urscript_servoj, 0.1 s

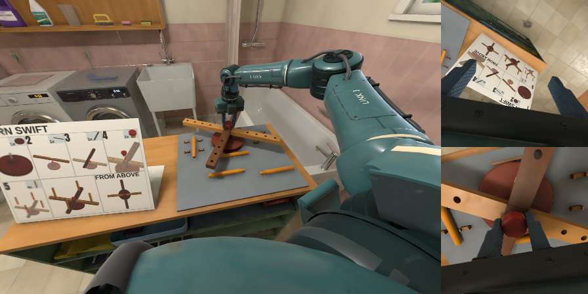R joints 103 44 -117 70 -76 76 38, 568 -342 114, 3 -1 -100, -28 -96 0, 34. L joints -14 147 49 86 146 -107 38, 354 221 491, 0 0 -100, 0 100 0, 110. Torso joints 443. Base. Head -29 43. Camera 101 -40 496, 63 -36 -69, -49 -87 0
servoj([1.8049, 0.7648, -2.0434, 1.2142, -1.3211, 1.3245, 0.6703]) # right
rq_move(176) # right
servoj([-0.2369, 2.5608, 0.8488, 1.5092, 2.5549, -1.8692, 0.6702]) # left
rq_move(0) # left
set_torso([0.443])
set_base([0.000, 0.000, 0.0000])
set_head([-0.5106, 0.7568])

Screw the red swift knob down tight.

servoj([1.8312, 0.7555, -2.0958, 1.2066, -1.2653, 1.3006, 1.1456]) # right
rq_move(195) # right
servoj([-0.2368, 2.5622, 0.8494, 1.5068, 2.5557, -1.8709, 0.6699]) # left
set_base([0.000, 0.000, -0.0002])
